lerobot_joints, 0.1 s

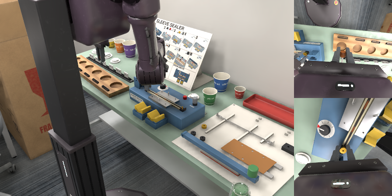R joints 8 -3 -42 79 -46 -86 -28, 341 70 80, 0 0 -100, -89 -45 0, 21. L joints 53 84 -91 133 -62 -28 129, 248 295 190, 0 0 -100, 5 100 0, 17. Torso joints 947. Base. Camera -479 -870 779, 56 65 -52, 73 -68 -6
{"right_j1.pos": 7.9, "right_j2.pos": -3.0, "right_j3.pos": -42.3, "right_j4.pos": 79.3, "right_j5.pos": -46.3, "right_j6.pos": -85.9, "right_j7.pos": -28.2, "right_grip.pos": 19, "left_j1.pos": 52.8, "left_j2.pos": 83.9, "left_j3.pos": -91.0, "left_j4.pos": 132.8, "left_j5.pos": -62.5, "left_j6.pos": -27.6, "left_j7.pos": 128.9, "left_grip.pos": 15, "t1.pos": 947.2, "forward.pos": 0.0, "left.pos": 0.0, "turn_left.pos": 0.0}

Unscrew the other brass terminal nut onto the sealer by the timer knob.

{"right_j1.pos": 9.6, "right_j2.pos": -3.2, "right_j3.pos": -42.4, "right_j4.pos": 77.6, "right_j5.pos": -51.9, "right_j6.pos": -85.0, "right_j7.pos": -34.6, "right_grip.pos": 0, "left_j1.pos": 52.7, "left_j2.pos": 83.9, "left_j3.pos": -91.0, "left_j4.pos": 132.8, "left_j5.pos": -62.5, "left_j6.pos": -27.6, "left_j7.pos": 128.9, "left_grip.pos": 0, "t1.pos": 947.2, "forward.pos": 0.0, "left.pos": 0.0, "turn_left.pos": 0.0}
